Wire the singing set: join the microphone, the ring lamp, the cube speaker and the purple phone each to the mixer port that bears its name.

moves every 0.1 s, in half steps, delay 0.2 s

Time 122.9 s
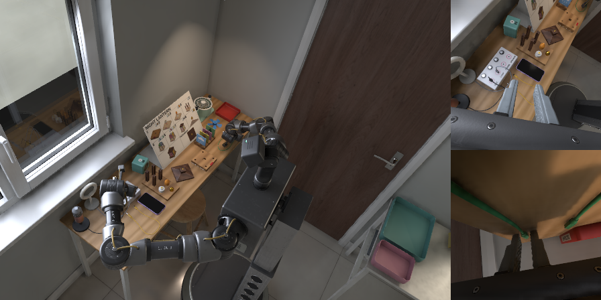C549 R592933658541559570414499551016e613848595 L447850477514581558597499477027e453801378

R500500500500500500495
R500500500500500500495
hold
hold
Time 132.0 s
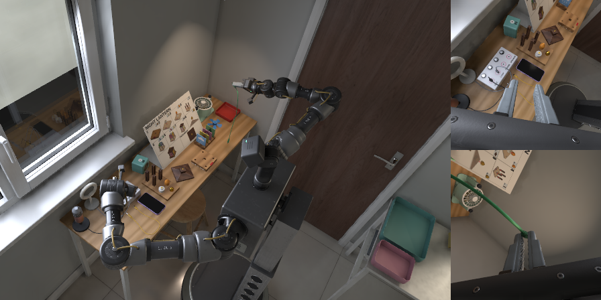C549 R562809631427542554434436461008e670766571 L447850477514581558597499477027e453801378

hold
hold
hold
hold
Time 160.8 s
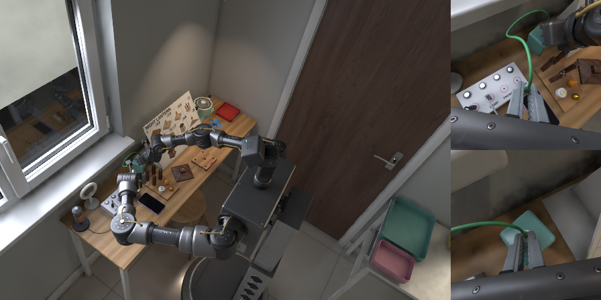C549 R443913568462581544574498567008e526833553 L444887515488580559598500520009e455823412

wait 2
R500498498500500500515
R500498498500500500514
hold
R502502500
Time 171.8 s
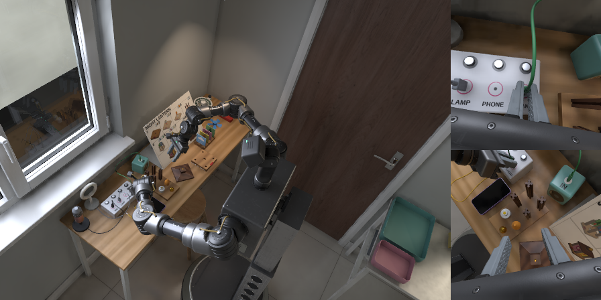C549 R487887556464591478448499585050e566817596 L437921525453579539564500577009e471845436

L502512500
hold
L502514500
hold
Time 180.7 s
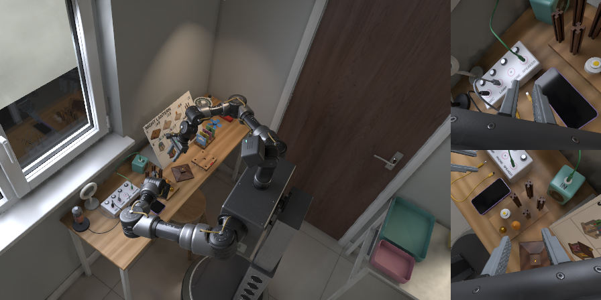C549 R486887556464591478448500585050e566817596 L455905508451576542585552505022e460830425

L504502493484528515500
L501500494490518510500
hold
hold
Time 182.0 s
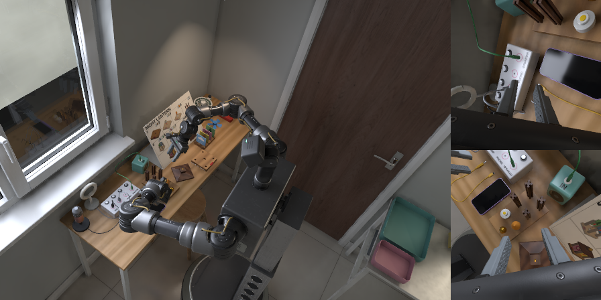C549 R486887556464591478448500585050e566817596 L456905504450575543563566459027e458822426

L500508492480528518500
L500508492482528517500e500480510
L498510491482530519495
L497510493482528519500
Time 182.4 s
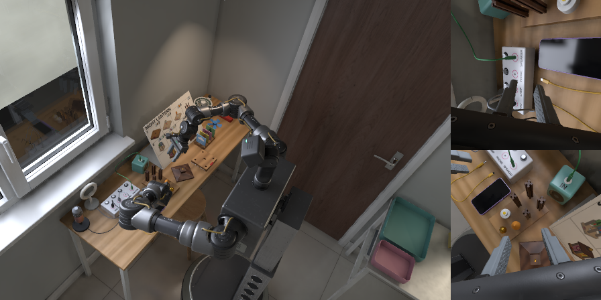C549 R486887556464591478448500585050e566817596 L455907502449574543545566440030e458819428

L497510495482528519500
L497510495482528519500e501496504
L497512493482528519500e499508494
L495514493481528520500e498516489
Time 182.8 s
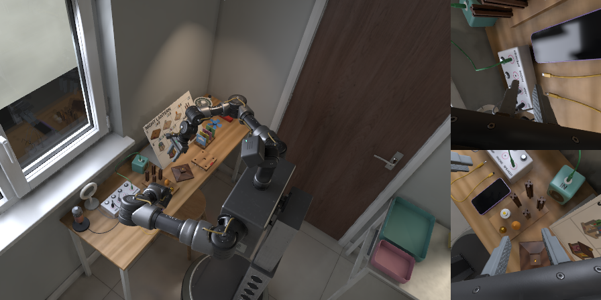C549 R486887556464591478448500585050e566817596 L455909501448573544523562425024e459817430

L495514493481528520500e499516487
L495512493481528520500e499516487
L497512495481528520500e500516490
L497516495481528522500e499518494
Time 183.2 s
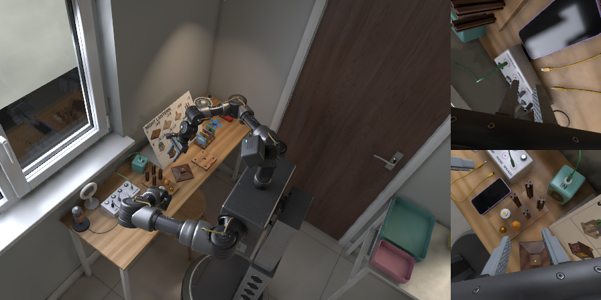C549 R486887556464591478448499585050e566817596 L454912500446571545496551414024e458820428

L493516496483528523500e501514494
L491520496483528523500e503514497
L490520498483526523500e504512501
L490526500483526523500e505516505
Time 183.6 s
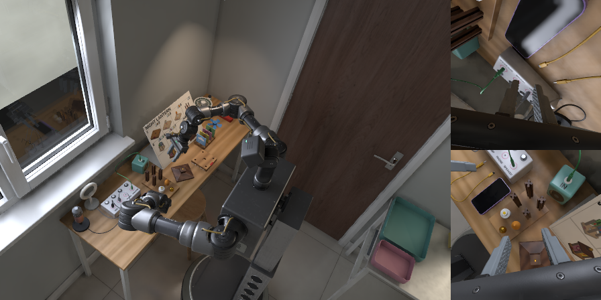C549 R486887556464591478448500585050e566817596 L453915499445569547475540412024e458823427

L487528501481526522500e507516506
L485530503481526522500e507516508
L485530505481526522500e508516510
L487534505481526520500e508522510
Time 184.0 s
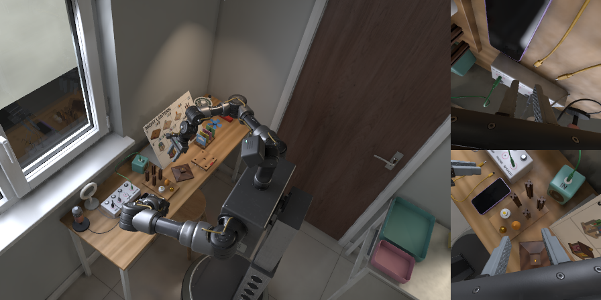C549 R486887556464591478448499585050e567817596 L450920500442566548455523414024e460826428

L484530507484522519500e509522506
L486532507484520515500e509524504
L486526507487516512500
L490524506490512508500e507520504
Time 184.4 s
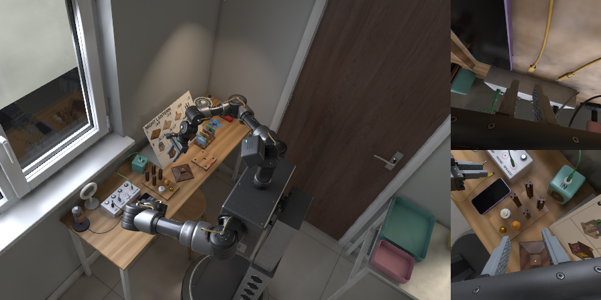C549 R486887556464591478448500585050e566817596 L447927501442565549440506421024e461830429

L493512505
L498506502
hold
hold
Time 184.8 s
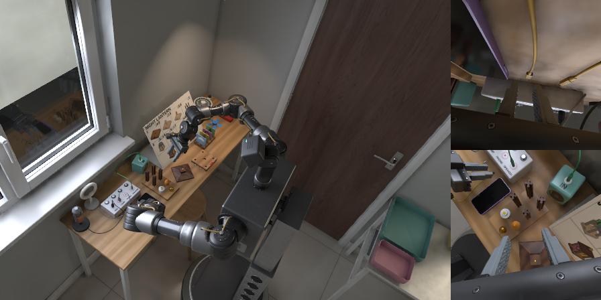C549 R486887556464591478448500585050e566817596 L445930502442565549435500424024e462833430

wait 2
L500504498e501510494
L500506498
L498508498500498500500e501518486
L498506500
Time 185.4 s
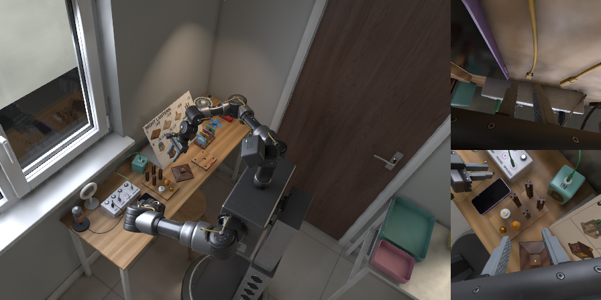C549 R486887556464591478448500585050e567817596 L446931502442565549435500424024e463834429

L500508498502498500500e501520486
Le503518486
L500504498
L500502500e503514488
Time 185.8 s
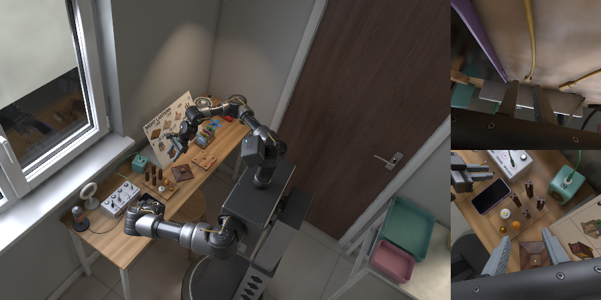C549 R486887556464591478448500585050e566817596 L446932502441564549436500423024e463838426

L500506500
L500504500e501516488
L500504500
L502506498e503518486
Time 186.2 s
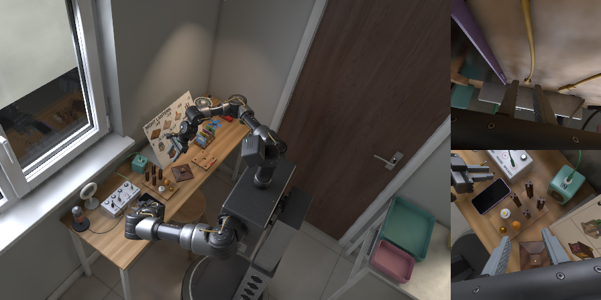C549 R486887556464591478448500585050e566817596 L445933502441564549436500423024e463840425

L500504500
Le503516486
L500504500
L500504500e504514491
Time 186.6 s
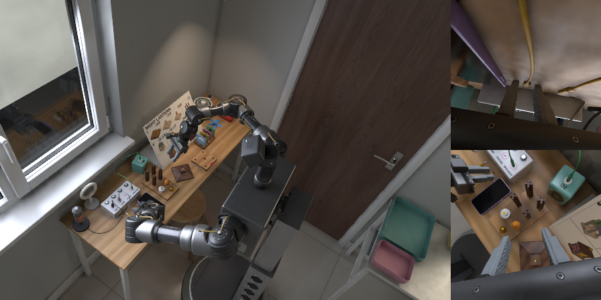C549 R486887556464591478448500585050e567817596 L445934502441564549436500423024e464843422

L500500500e499496504
hold
hold
hold
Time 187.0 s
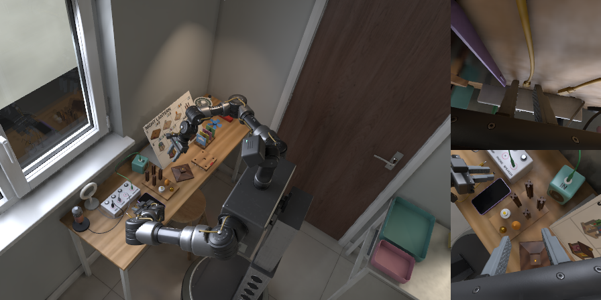C549 R486887556464591478448500585050e567817596 L445934502441564549436500423024e464843422

hold
hold
L500500500500500500492
hold
L500498500
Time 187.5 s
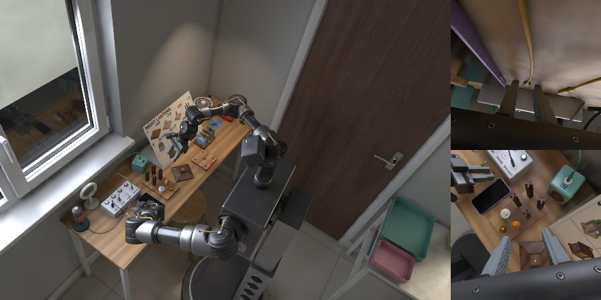C549 R486887556464591478448500585050e566817596 L445934502441564549436500423024e464843422

hold
L500498500500500500493
hold
L500500500500500500495
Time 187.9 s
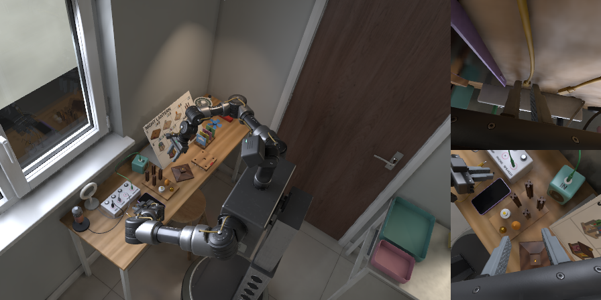C549 R486887556464591478448500585050e566817596 L445933502441564549436500423010e464843422

L500500500500500500495
L500500500500500500495
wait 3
L505486497
L507474495
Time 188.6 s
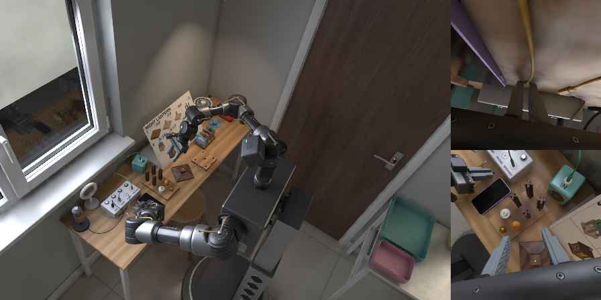C549 R486887556464591478448500585050e566817596 L445933502441564549436500423009e464843422

L514468493
L521472490
L530478492500498502500
L541484499
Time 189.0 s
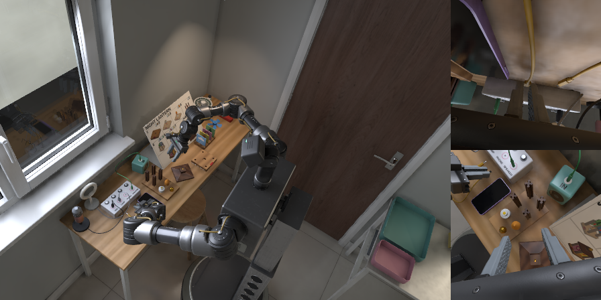C549 R486887556464591478448500585050e566817596 L448928500441564549436500423009e462840420

L553492503500496500500
L558494504500494500500
L563494503500494500500
L565494502500494500500
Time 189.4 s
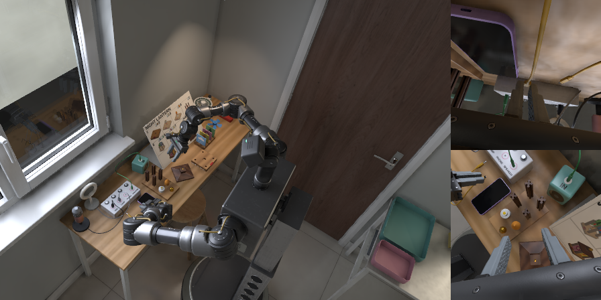C549 R486887556464591478448500585050e566817596 L457926500440564547438500421009e463842420

L562496499500494500500
L558498496500494500500
L559502492500494500500
L560504486500494500500
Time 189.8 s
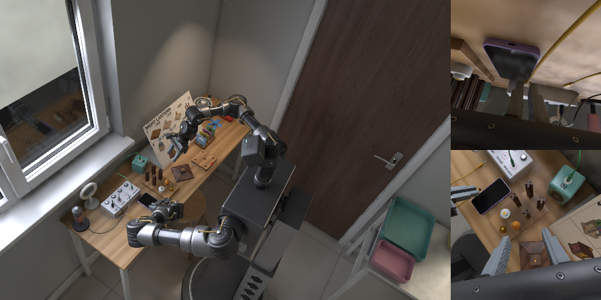C549 R486887556464591478448500585050e566817596 L470925500438564545441500419009e467849422

L563508481
L561510481500496500500
L557512482
L551516482500496500500
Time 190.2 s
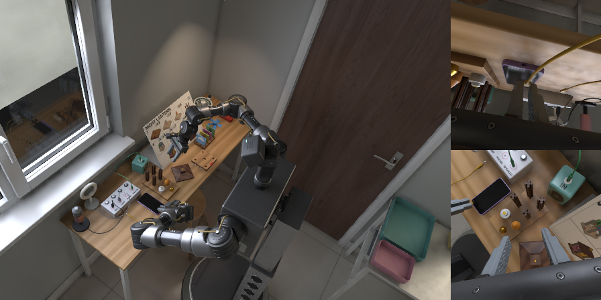C549 R486887556464591478448500585050e566817596 L482926497436564543444500417009e471854423

L536518485
L523518489
L512522492
L505522495498500500500
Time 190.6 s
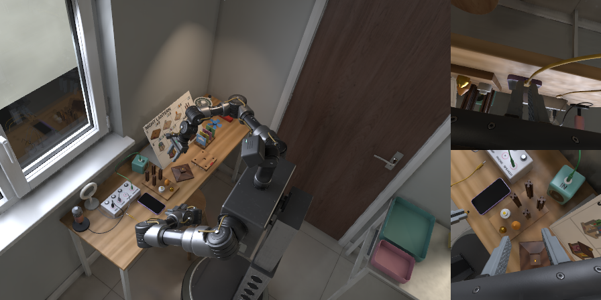C549 R486887556464591478448500585050e566817596 L490930494436564542445500416009e474857426

L502514498
L500506500
hold
L500500500
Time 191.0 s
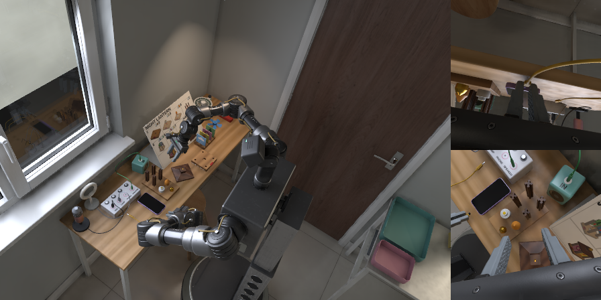C549 R486887556464591478448500585050e566817596 L490933494436564542445500416009e475858427

hold
hold
hold
hold
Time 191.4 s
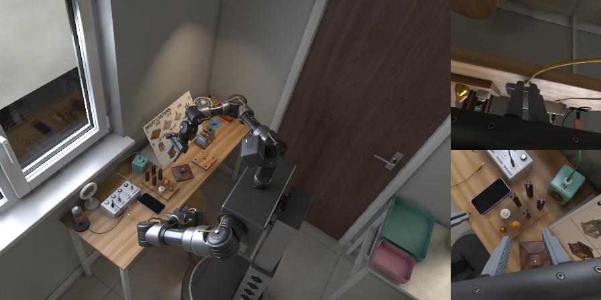C549 R486887556464591478448500585050e566817596 L490933494436564542445500416009e475858427

R496500483500498498495
R488500463503496497500
R478504442503494495500
R474508431505492495500
R471512426506492493500
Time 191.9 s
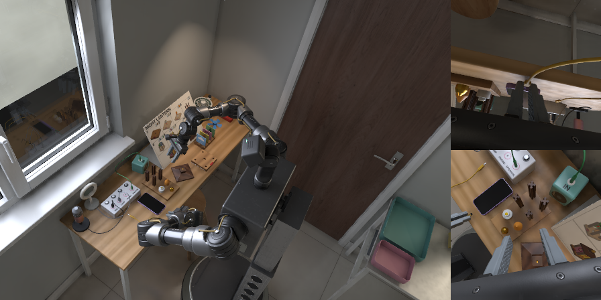C549 R485887551465591479446499584045e561817593 L490933494436564542445499416009e475858427

R470514430506492493500
R471516434504492493500
R471520436504492493500
R472522441505492495500
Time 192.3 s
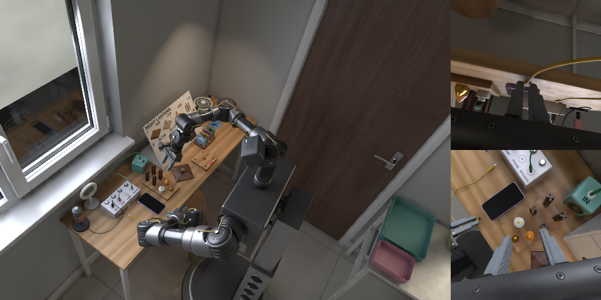C549 R479890537471593480442499581045e548818584 L490933494436564542445500416009e475858427

R471524445505492495500e446502447
R472526449503494495500
R469526452503494495500
R467536456503494497500 L498500502
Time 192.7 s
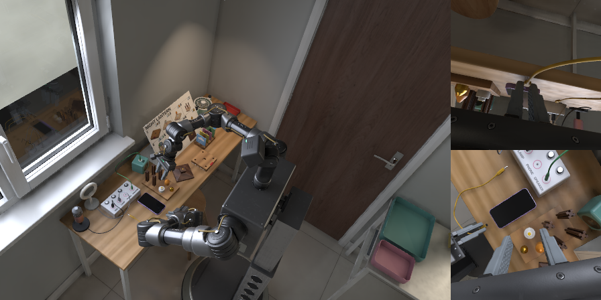C549 R473895526476595481437500578045e537819574 L490933494436564542445500416009e475858427

R462542459503496497500 L497500503
R461552463502496498500 L495500505
R460558467502496498500 L493500505
R463564474 L491502504
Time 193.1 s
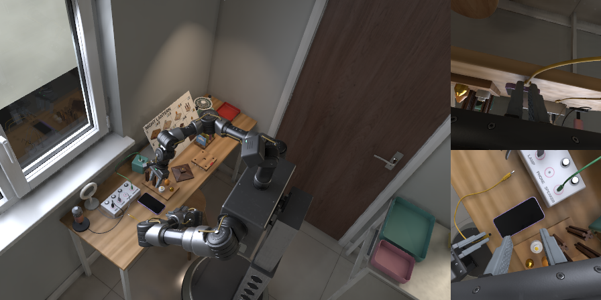C549 R466902517480596482435500576045e528823562 L490933494436564542445500416009e475858427

R468566479 L490502506502500500500
R479568485502500500500 L492502507
R488566489 L492500507
R495564495 L492500507
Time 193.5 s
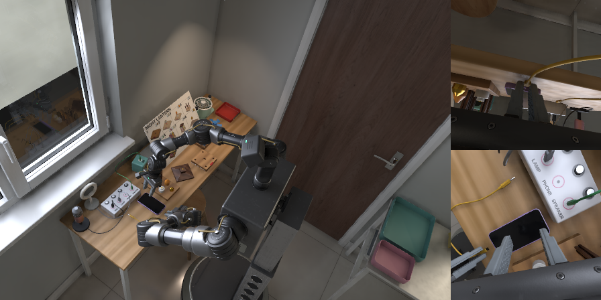C549 R459915512481597482433500575045e524830550 L488933495436564542445500416009e474857428

R499560496 L491500504
R498548498 L493500505
R500536498
R500520500
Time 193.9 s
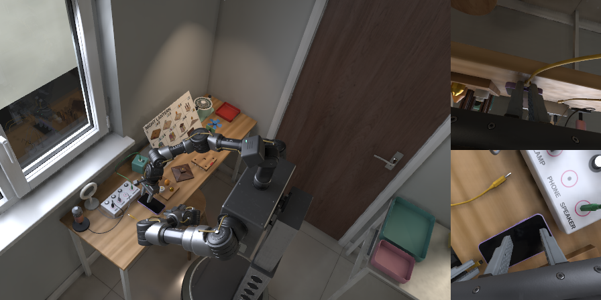C549 R458927511481597483433500574045e524837544 L486933496436564542445500416009e474857428

L500500500
hold
hold
R500502502
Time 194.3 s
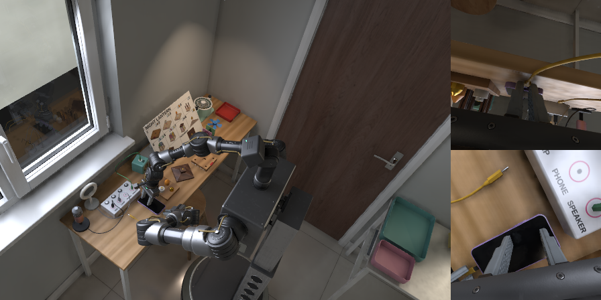C549 R458931511481597483433500574045e524838543 L486933497436564542445500416009e474857428

R500508502
R500514500
R500518498
R500518498
hold
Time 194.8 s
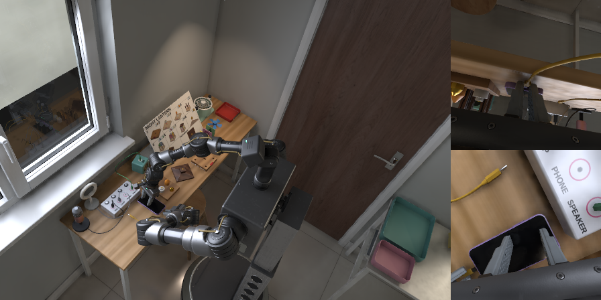C549 R458932511481597483433500575045e524839542 L486933497436564542445500416009e474857428

R500516498
R500514500
hold
R500512500
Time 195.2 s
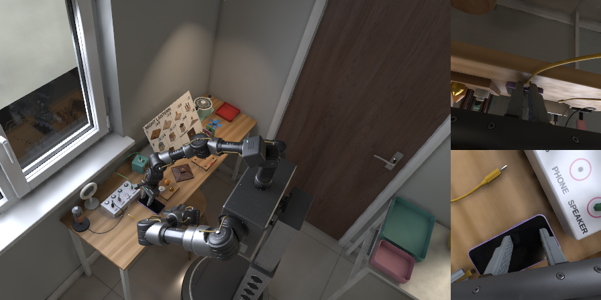C549 R458932511481597483433500575045e524839541 L486933497436564542445500416009e474857428

hold
hold
R500510498
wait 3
L496500501
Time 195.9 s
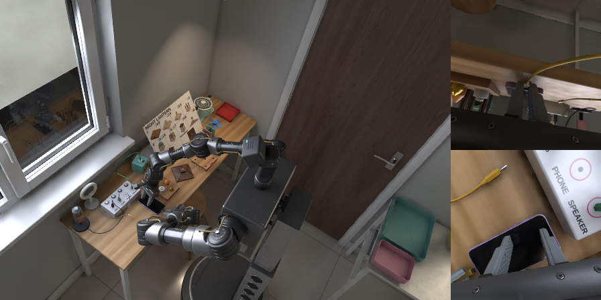C549 R458932511481597483433500575045e524839542 L486933497436564542445500416009e474857428

L493500503
L491500504
R500512500 L491500502
L493500503
L495502503
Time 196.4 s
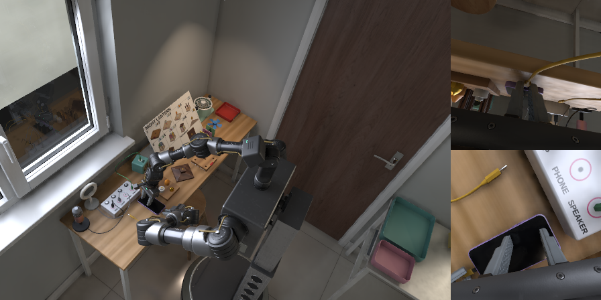C549 R458932511481597483433500575045e524839541 L485933497436564542445500416009e474857428

L495502503
hold
hold
L496502501
